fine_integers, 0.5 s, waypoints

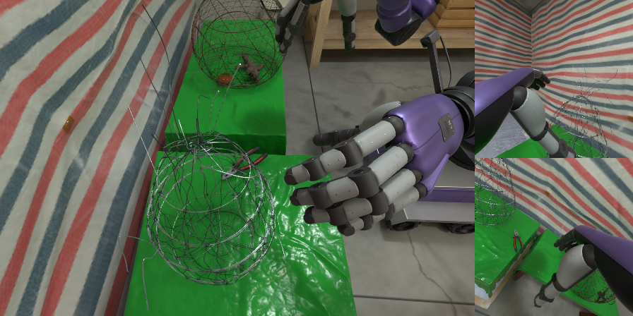R 763 36 353, 0 0 -100, 100 0 0, 168, tips 26 -18 216, 37 182 218, 7 183 219, -22 184 213, -49 181 180. L 844 532 401, 86 -1 -51, -31 -81 -50, 168, tips 26 43 201, 37 -206 201, 7 -207 202, -22 -208 195, -49 -204 162. Camera 926 836 762, 8 -64 -77, -100 -7 -5
76301,3600,35343,-22208,-22202,8,16800,2614,-1849,21619,3689,18233,21832,692,18309,21930,-2195,18379,21282,-4913,18070,18005,84393,53210,40140,-23704,7820,-13625,16800,2607,4342,20115,3694,-20632,20064,681,-20730,20207,-2177,-20807,19539,-4907,-20418,16219

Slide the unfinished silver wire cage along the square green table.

76296,3606,35306,-22204,-22204,8,16800,2613,-1849,21619,3689,18233,21832,691,18309,21930,-2195,18378,21282,-4913,18070,18005,92780,50718,40547,-24194,860,-16700,16800,2646,4360,20100,3692,-20630,20063,688,-20685,20173,-2175,-20816,19535,-4875,-20474,16201
